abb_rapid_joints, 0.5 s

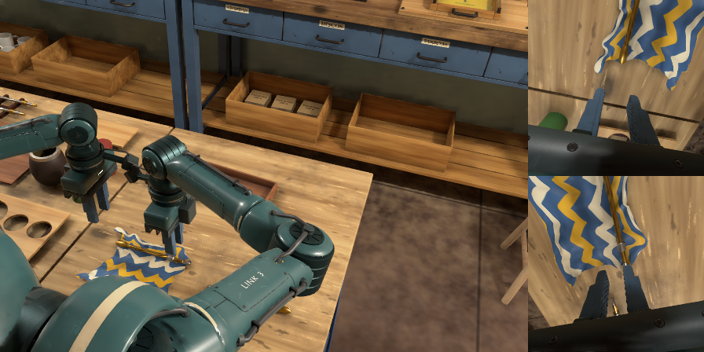R joints 72 21 -81 91 73 -93 -22, 461 -48 73, 0 0 -100, 100 1 0, 20. L joints 64 30 -67 95 68 -100 -31, 475 128 87, 0 0 -100, -100 0 0, 30. Torso joints 387. Base. Camera -148 -415 816, 74 23 -63, 33 -94 4
T_ROB_R: MoveAbsJ [72.0,20.5,-80.9,90.7,73.2,-92.8,-22.0], vmax, fine, tool0;
T_ROB_R: g_MoveTo 19.7;
T_ROB_L: MoveAbsJ [64.5,30.4,-67.5,95.0,68.4,-100.1,-31.4], vmax, fine, tool0;
T_ROB_L: g_MoveTo 29.6;
Set_torso [386.7];
Set_base [0.0,0.0,0.0];

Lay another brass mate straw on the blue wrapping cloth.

T_ROB_R: MoveAbsJ [71.0,32.8,-79.0,100.0,74.5,-93.3,-25.2], vmax, fine, tool0;
T_ROB_R: g_MoveTo 22.7;
Set_base [0.0,0.1,0.0];
